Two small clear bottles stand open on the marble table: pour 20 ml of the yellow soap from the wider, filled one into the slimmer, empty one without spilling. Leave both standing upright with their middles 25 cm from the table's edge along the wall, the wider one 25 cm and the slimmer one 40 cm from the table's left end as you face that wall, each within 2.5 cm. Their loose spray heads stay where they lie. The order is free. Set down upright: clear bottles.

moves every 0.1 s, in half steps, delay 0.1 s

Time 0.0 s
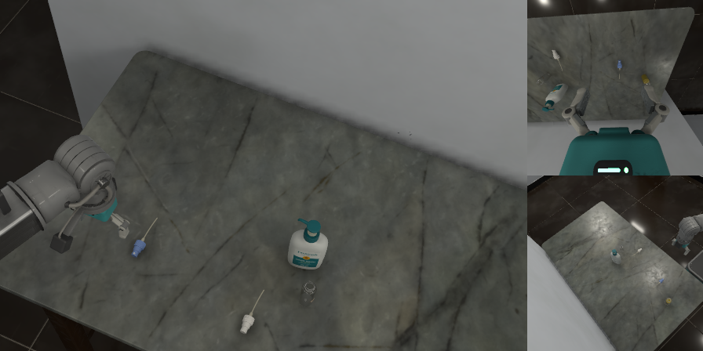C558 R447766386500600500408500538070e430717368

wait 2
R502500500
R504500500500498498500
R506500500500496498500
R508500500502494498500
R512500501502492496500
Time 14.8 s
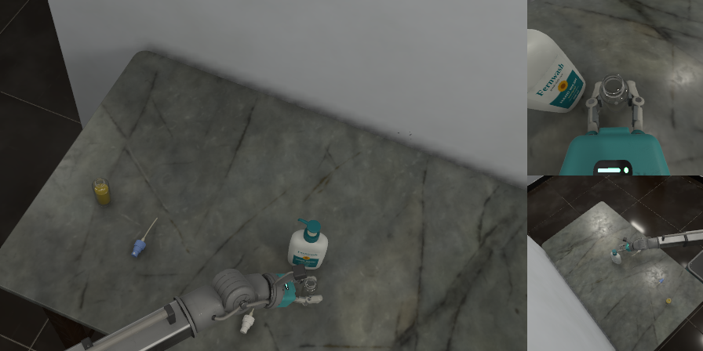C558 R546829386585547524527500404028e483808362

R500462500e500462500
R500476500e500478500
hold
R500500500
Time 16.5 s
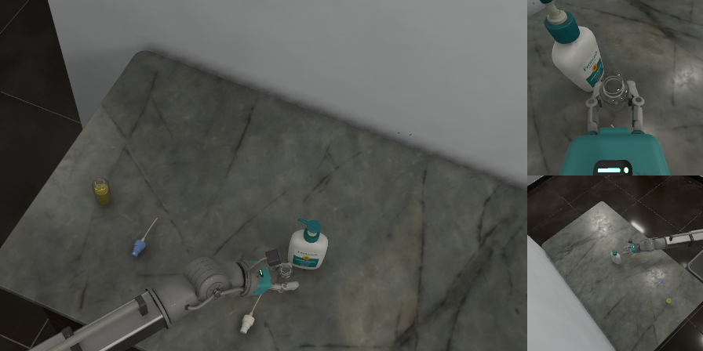C558 R532823390584547527531500405028e470800363

R454500532500494500500
R454500538500494500500
R456500540500494500500
R458500544502494500500
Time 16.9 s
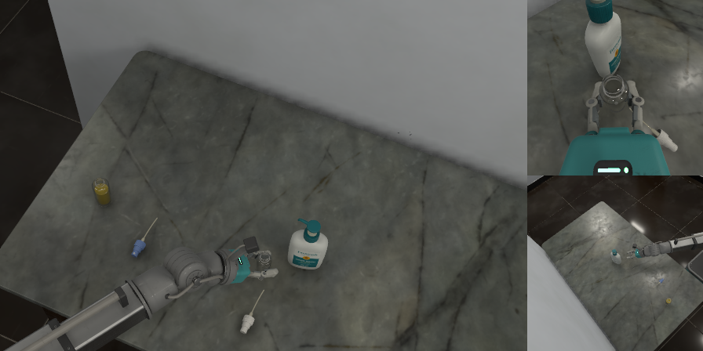C558 R522823397583547531535500406028e461800367

R460500548502494500500
R463500556500492500500
R469500559500492500500
R475500561500494500500
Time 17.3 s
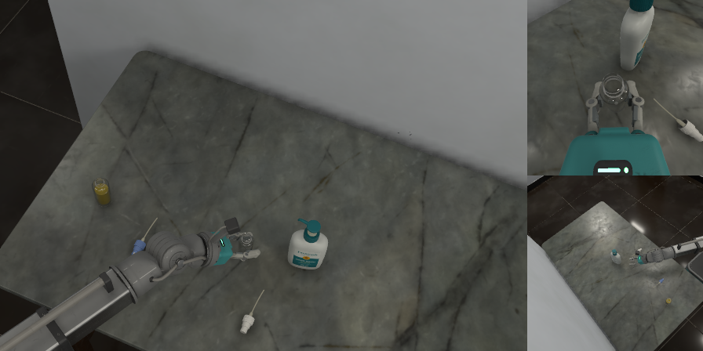C558 R513823408581547535540500408028e454800375

R477500561500494500500
R481500563500492500500
R487500565500492500500
R493500568500494500500
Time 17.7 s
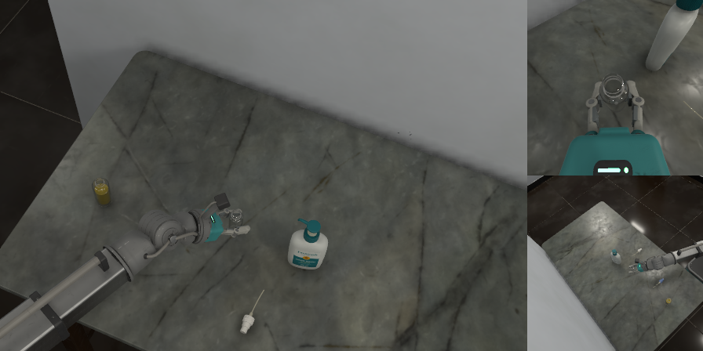C558 R508823422579547539544500410028e451800385

R497500566502494500500
R499498564502494500500
R501498562500494498500
R503500562500494500500
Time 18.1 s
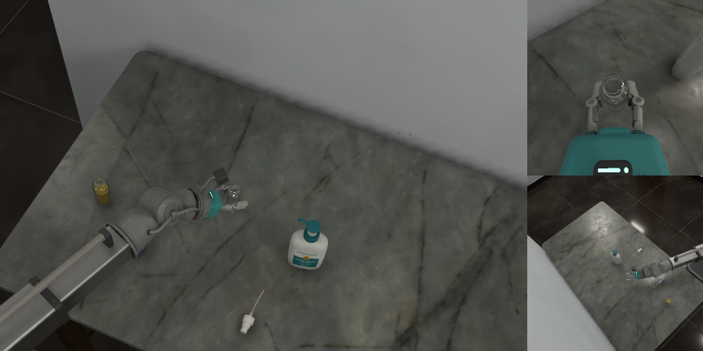C558 R507823436577547543548501412028e452800397

R507500558500494500500
R510500553
R510500551500496500500
R510500545500496500500
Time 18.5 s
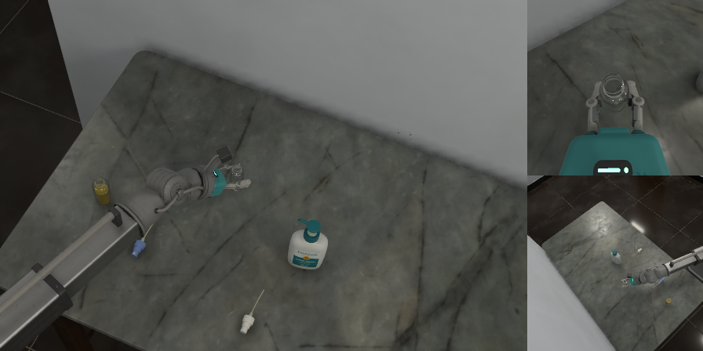C558 R508823449576547545551500414028e454800408

R510500539500496500500
R510498533
R509498526502498498500
R505498518
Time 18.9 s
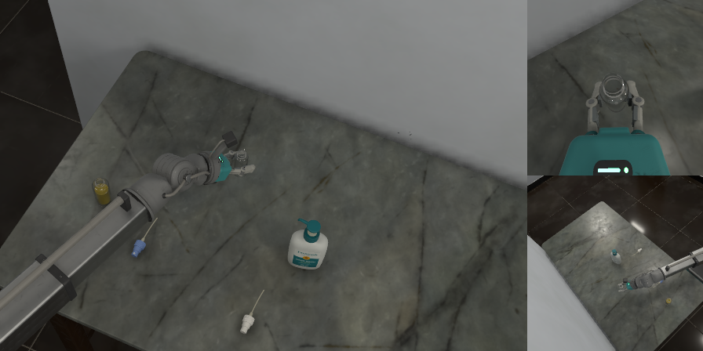C558 R510823458574547547553500415028e457800416

R504500510500498500500
hold
hold
hold
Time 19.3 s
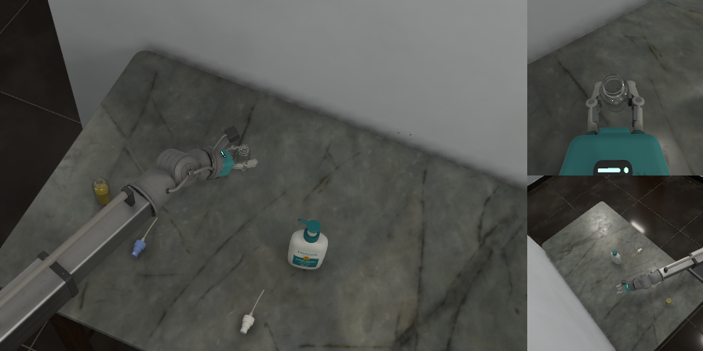C558 R511823461574547548554500416028e459800418

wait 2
R500500500
R500502500
R500504500
R500504500
R500506500
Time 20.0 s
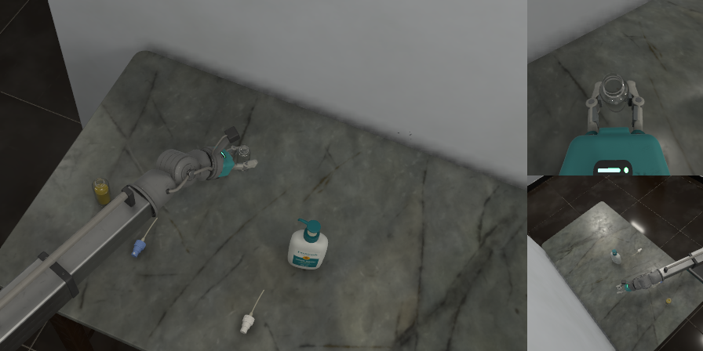C558 R511823461574547548554500416028e459800418

R500508500
R500508500
R500508500
R500508500
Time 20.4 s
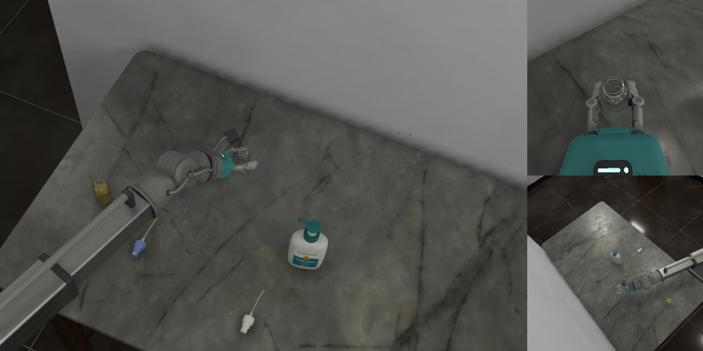C558 R511825461574547548554500416028e459802418

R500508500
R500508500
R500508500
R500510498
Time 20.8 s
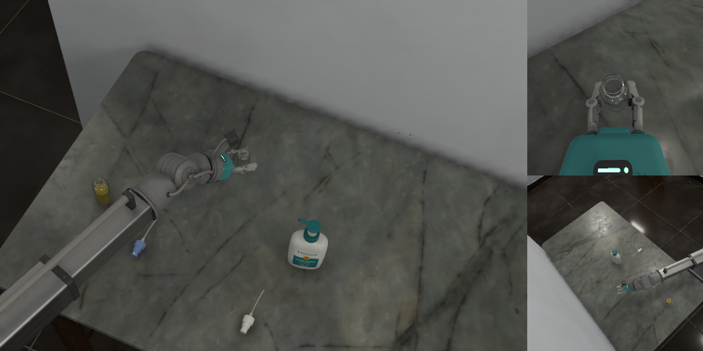C558 R511827461574547548554500416028e459804418

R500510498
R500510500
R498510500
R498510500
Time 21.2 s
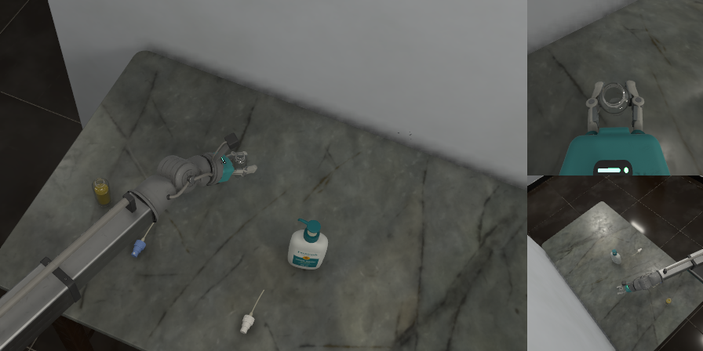C558 R511829461574547548554500416028e459806418

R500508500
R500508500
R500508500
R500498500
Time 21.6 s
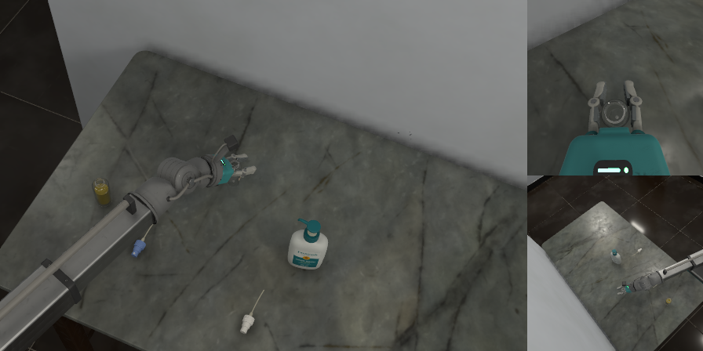C558 R511831461574547548554500416024e458808418

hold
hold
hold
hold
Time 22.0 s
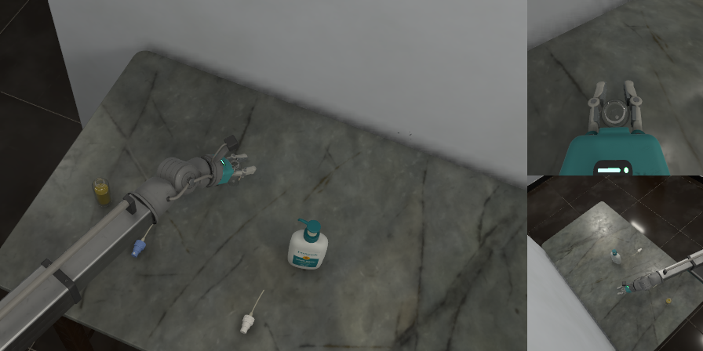C558 R511831461574547548554500416024e458808418

R500500500500500500522
hold
hold
hold
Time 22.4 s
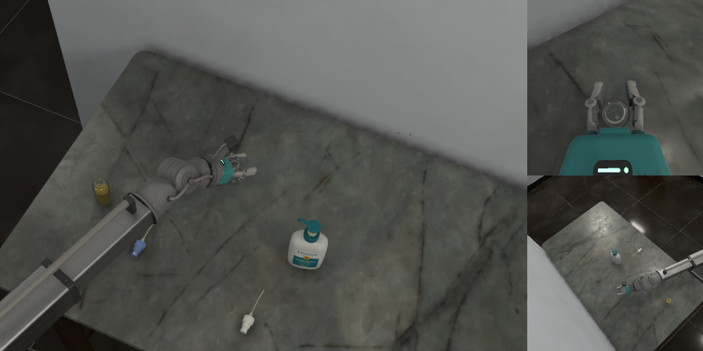C558 R511831461574547548554500416034e459808418

hold
hold
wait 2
R498500498
R494502496500500502500
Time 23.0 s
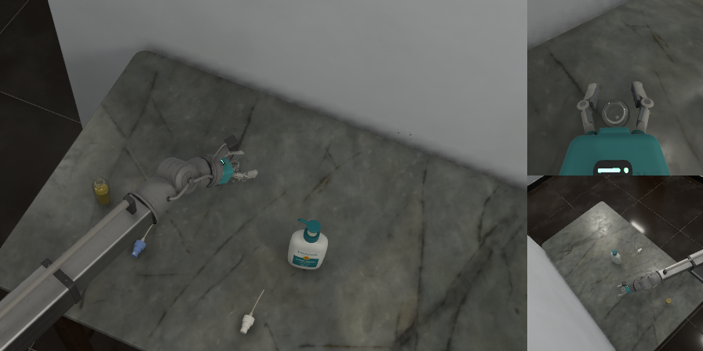C558 R511831461574547548554500416046e459808418

R490506494498500502500
R488506491498500504500
R486506491498500504500
R484506489496500504500
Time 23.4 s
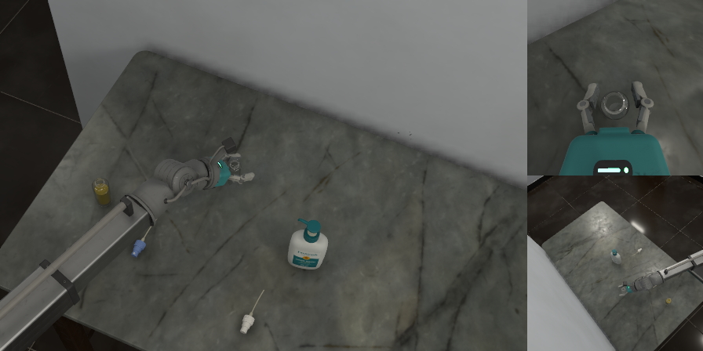C558 R509832459573549548554501416046e457808417

R484508489496500504500
R488508491498500504500
R490506494
R492504496500500502500
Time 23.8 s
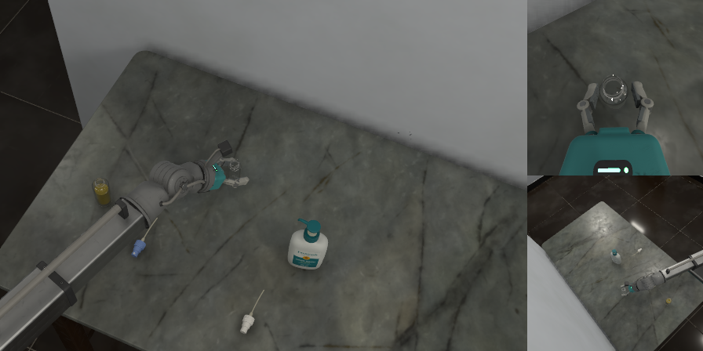C558 R506834457571552546554500416046e455808416

hold
hold
hold
R500498500498500500478
hold
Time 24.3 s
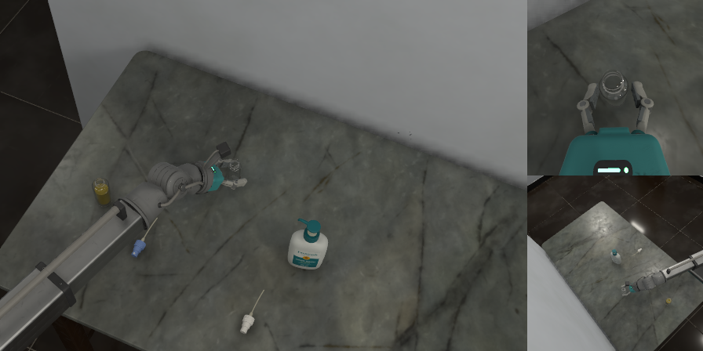C558 R505834457571553546554500416046e454808415

hold
hold
hold
hold
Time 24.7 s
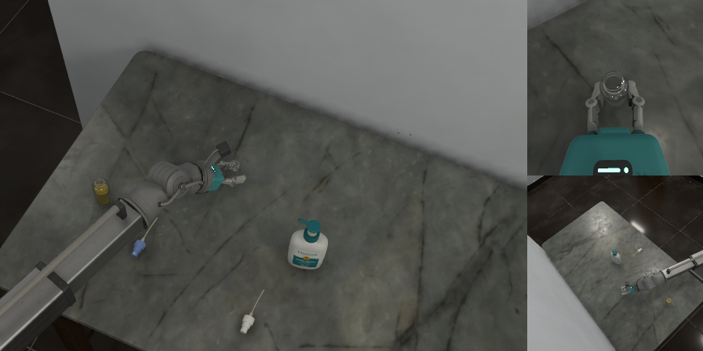C558 R505834457571553546554500416029e454808415

hold
R500500500500500500493
hold
R500500500500500500504
hold
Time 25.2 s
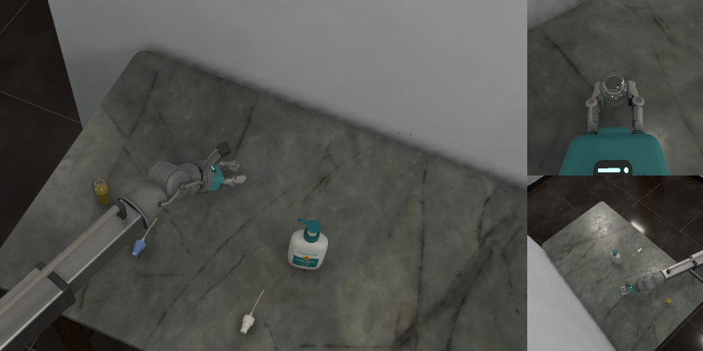C558 R505834457571553546554500416029e454808415

hold
hold
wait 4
R500498500
R500492500e500492500
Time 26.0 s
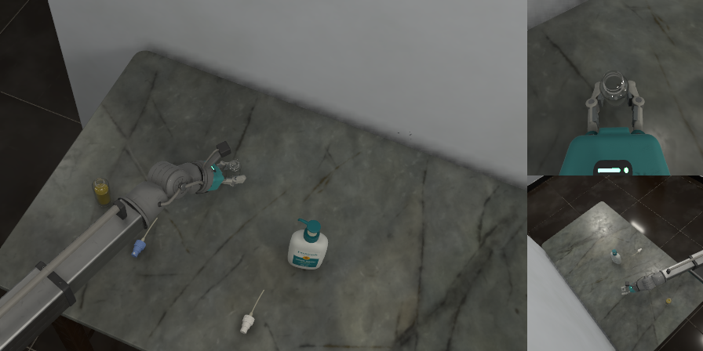C558 R505834457571553546554500416029e454808415

R500486500e500486500
R500488498e500488500
hold
hold
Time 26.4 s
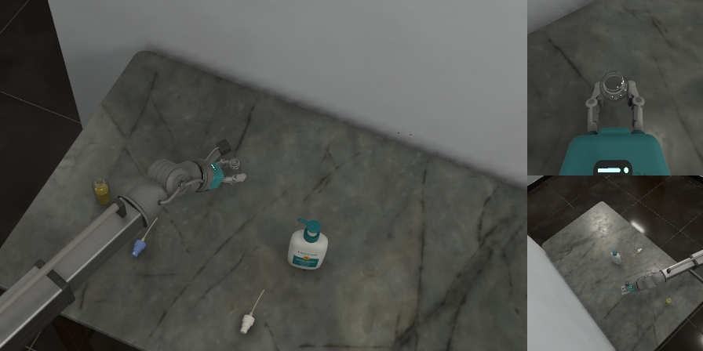C558 R505832457571553546554500416029e454806415

R504500502
R506500504
R510500508
R514500509
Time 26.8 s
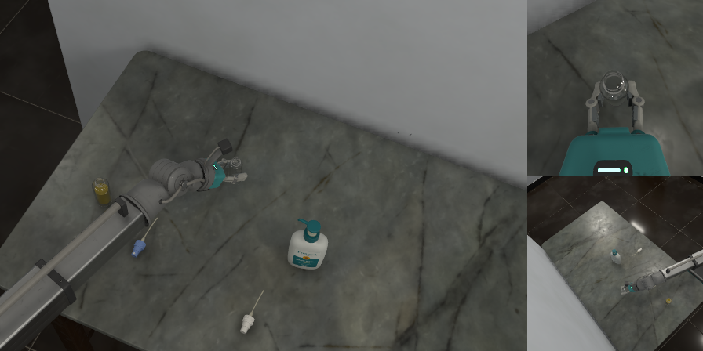C558 R506832458571553546554500416029e455806416

R518500511
R516498511
R512498509
R508500504
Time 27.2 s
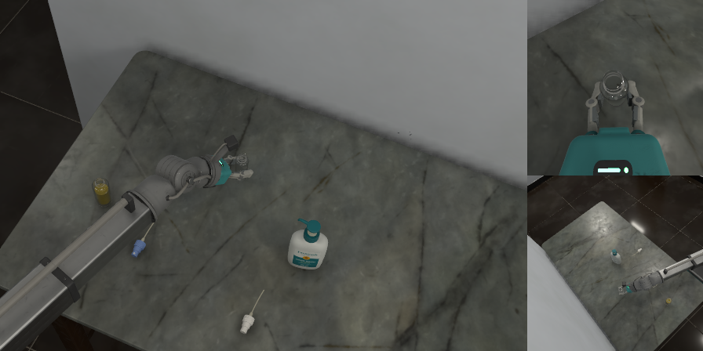C558 R509832460571553546554500416029e458806418

R504500502
hold
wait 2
R500504500
R500512500e500512500
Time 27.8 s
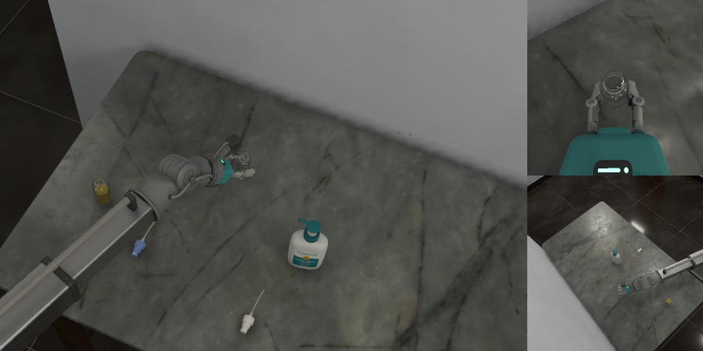C558 R510832460571553546554500416029e459806419

R500512500e500514500
hold
hold
hold
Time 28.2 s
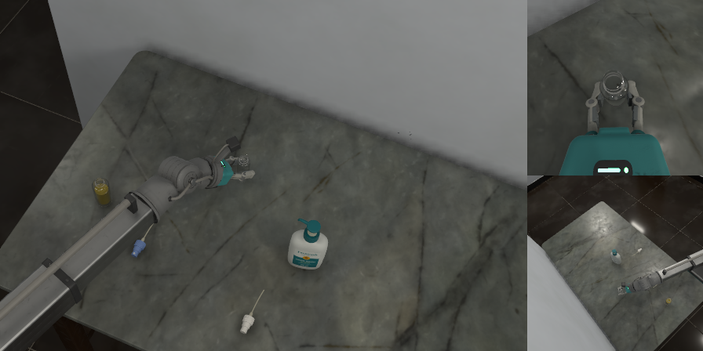C558 R510834461571553546554500416029e459808419

R500500500500500500535
hold
hold
hold
hold
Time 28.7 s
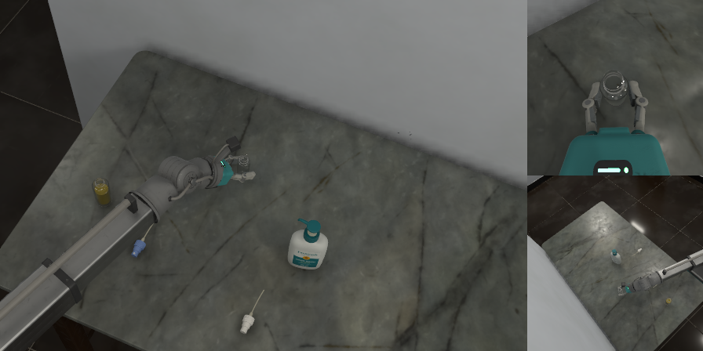C558 R510834461571553546554500416039e459808419

hold
hold
hold
hold
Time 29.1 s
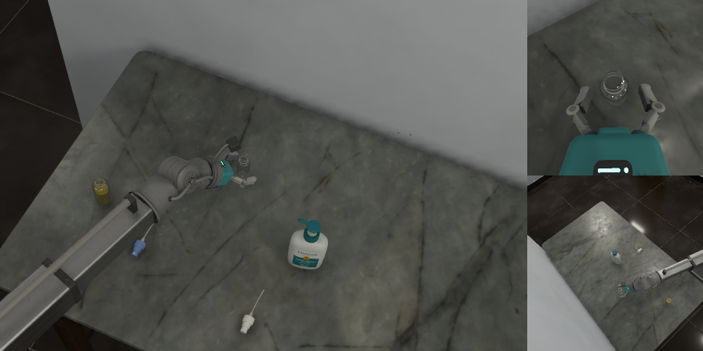C558 R510834461571553546554500416064e459808419

hold
R500498500
R500488500e500488500
R500470500e500470500
R500454498e500458498
R500446498e498456498
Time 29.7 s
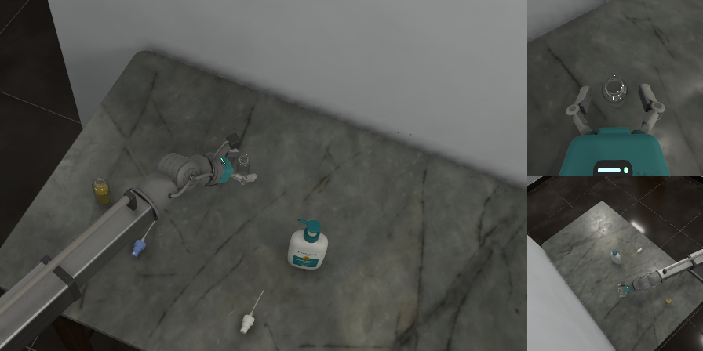C558 R510830461571553546554500416064e459805419

R500442500e496456498
R500444500500500502500e498456500
R500448500e500456500
R500450500e500458500
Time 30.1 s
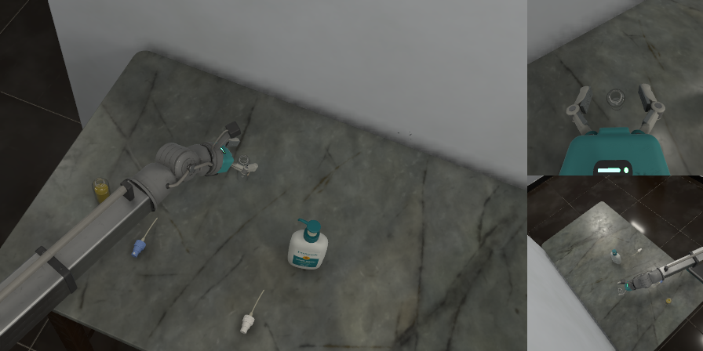C558 R510819460572551547554500416064e459795419

R500458500e502456502
R500472500e502466502
R500488500
hold
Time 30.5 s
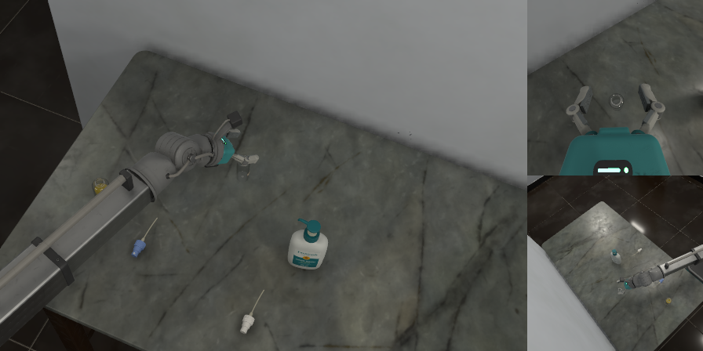C558 R510811460571553546554500416064e459786419

hold
hold
R494498500
R488500499
R476500499
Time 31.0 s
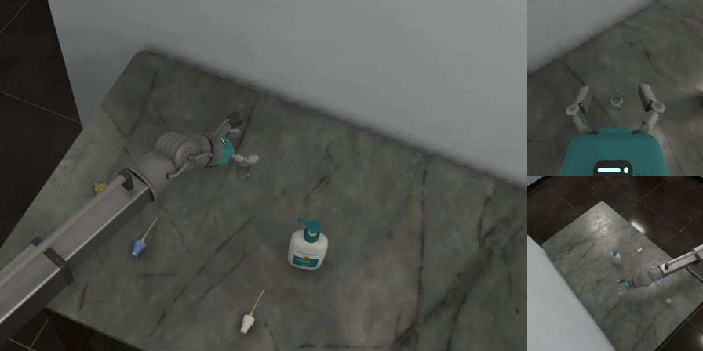C558 R510812461571553546554500416064e459786419

R466500498
R454498498
R444498495
R434500495
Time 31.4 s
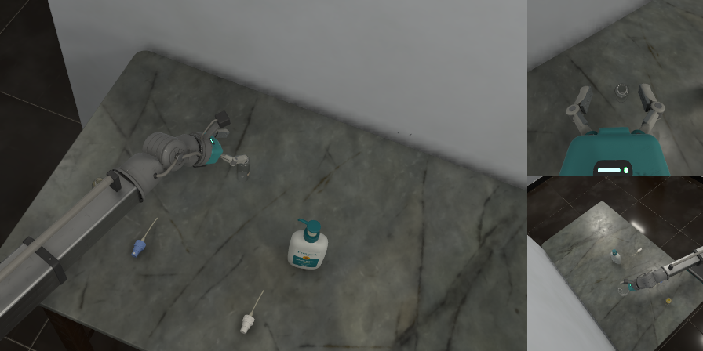C558 R503812460571553546554500416064e452786418

R430500493
R422500490
R419498486498500500500
R415498486
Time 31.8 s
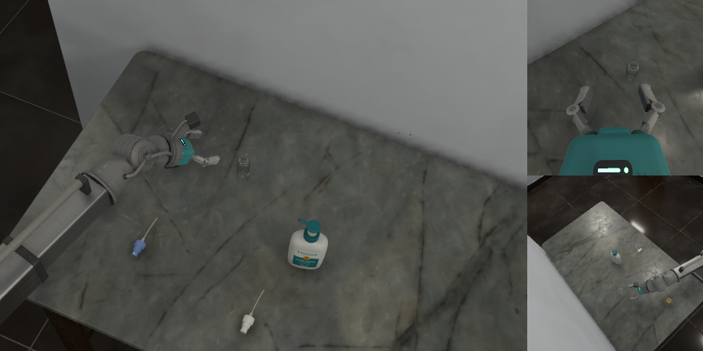C558 R487812458571553546554500416064e438786416

R415498484500500500500
R415498480500500498500
R415498478
R413498476502500498500
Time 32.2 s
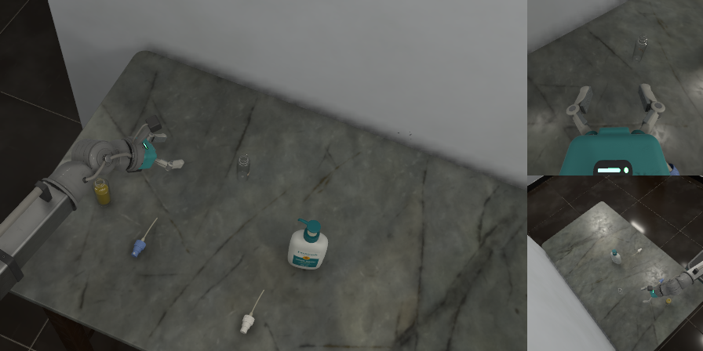C558 R468811455572553546554499416064e420785411

R415498474
R419496470502500498500
R423494470
R429496469500500498500
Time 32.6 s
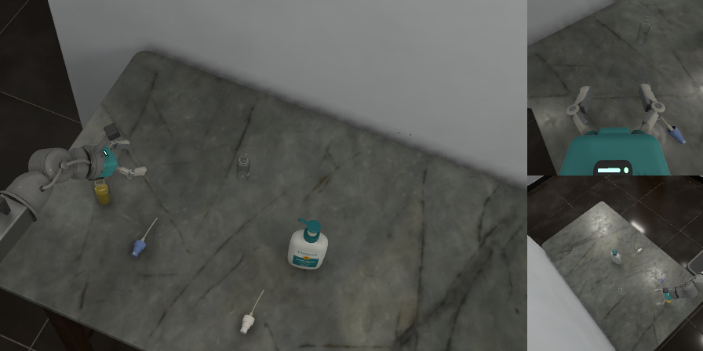C558 R450810449573551546554499416064e403786404

R435496471502500498500
R439498471
R443496471502500498500
R451496474502500498500
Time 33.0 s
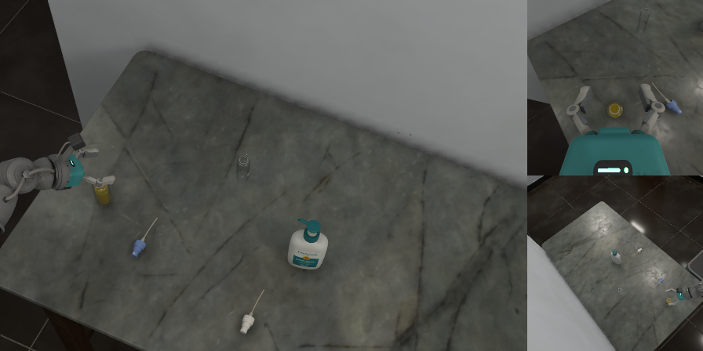C558 R435809442573550547554500416064e389785396

R457498478502500498500
R465498480
R473496485500500498500
R482496489
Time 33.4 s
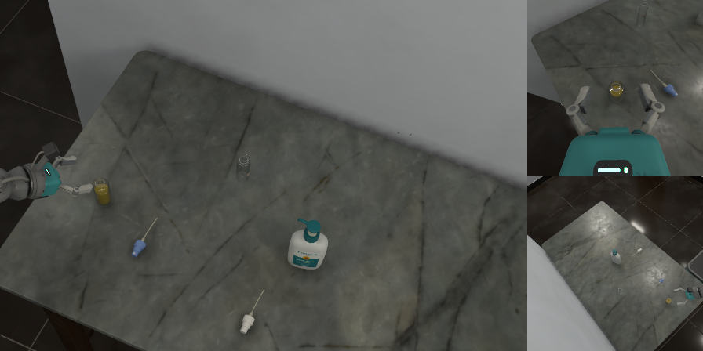C558 R425809437574548548554500416064e380786390

R488498493500500500500
hold
hold
hold
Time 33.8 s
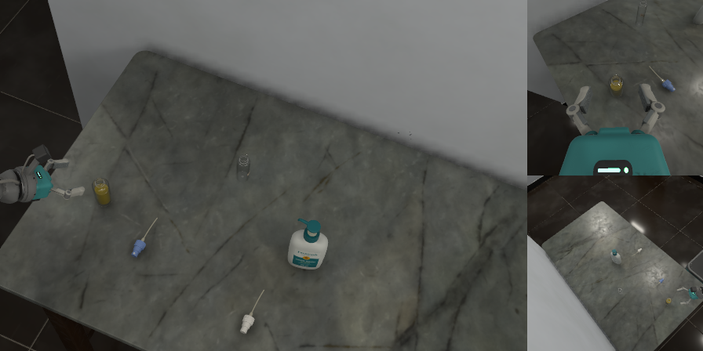C558 R422808435574547548554500416064e377785388

R500504500
R500514500e500516498
R500530500e500530498
R500544500e502540500
R500554500e502544500
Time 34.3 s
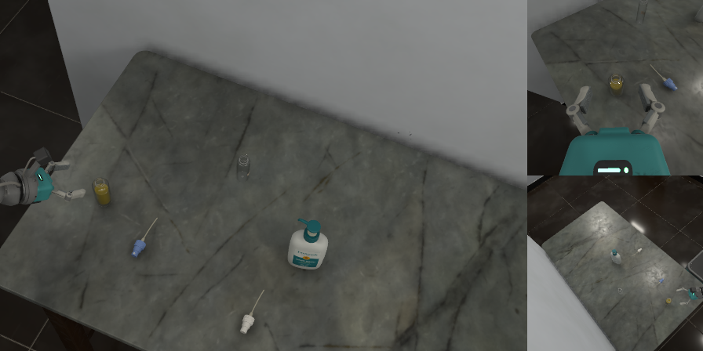C558 R422812435574547548554500416064e377789388

R500556500e502544500
R500552500502500498500e502544500
R500548498e500544498
R500548498e500544498
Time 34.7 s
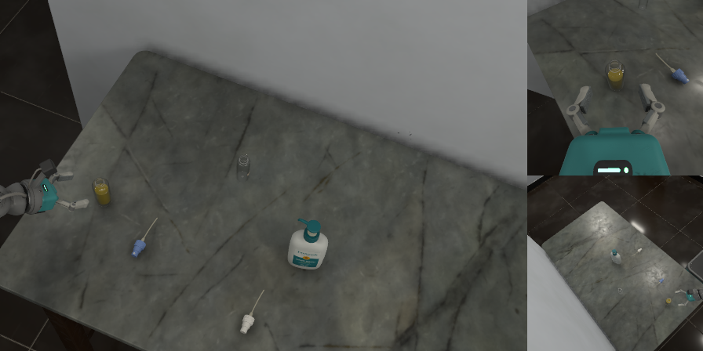C558 R422823435573549547554500416064e378799389

R500550500e500542500
R500546500e500544500
R500536500e498542498
R500520500e498526498
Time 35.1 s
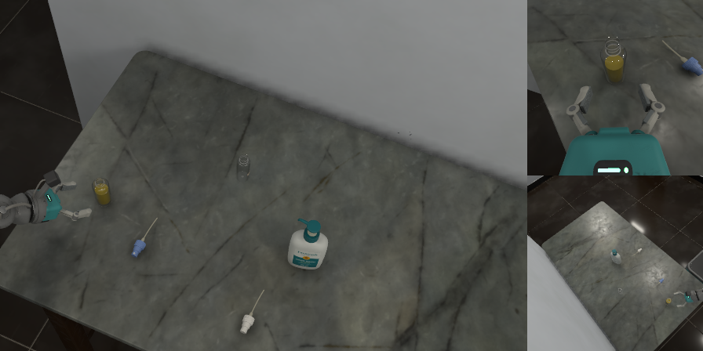C558 R422832435574548547554500416064e378809388

hold
R500498500
hold
hold
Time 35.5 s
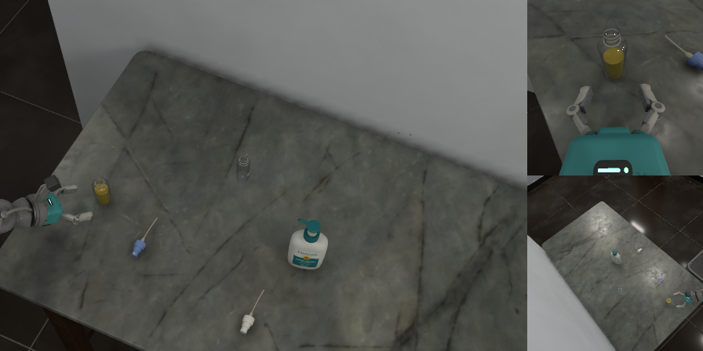C558 R422835435574547548554500416064e377812388

R502500502
R506500504
R510500506
R514500507
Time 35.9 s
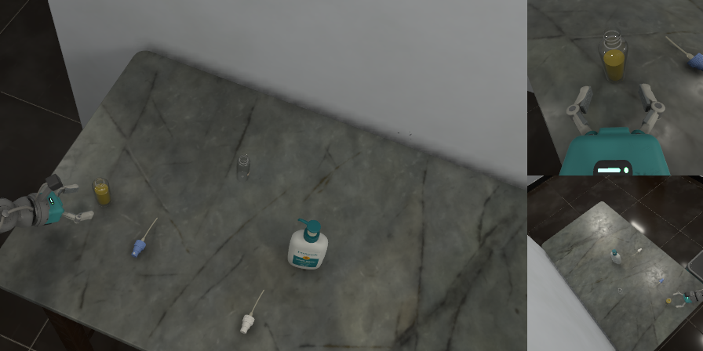C558 R423835436574547548554500416064e378812389

R516500509
R520500511
R521500513
R521500513
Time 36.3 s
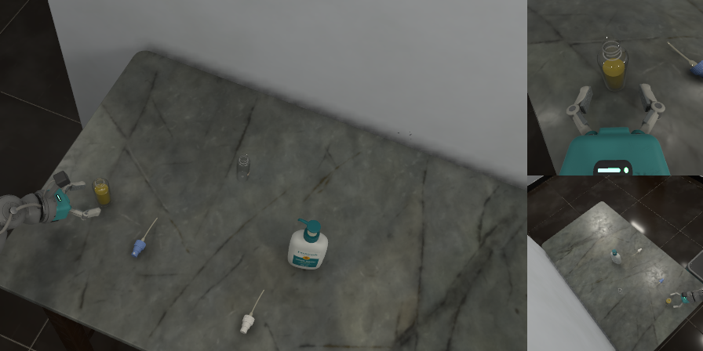C558 R427835438574547548554500416064e381812391

R519500513
R519500513
R518500511
R516500509
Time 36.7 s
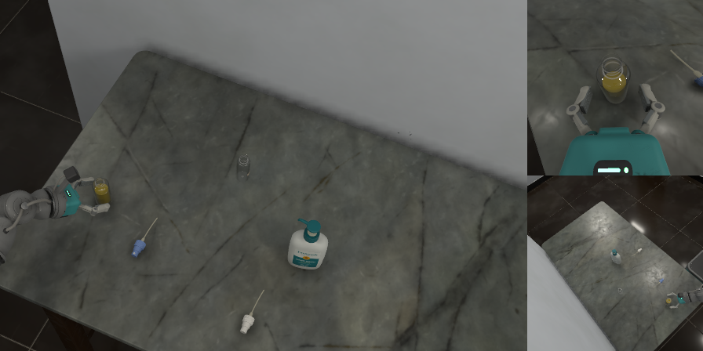C558 R431835441574547548554500416064e385812394

R512498507
R508500504
hold
hold
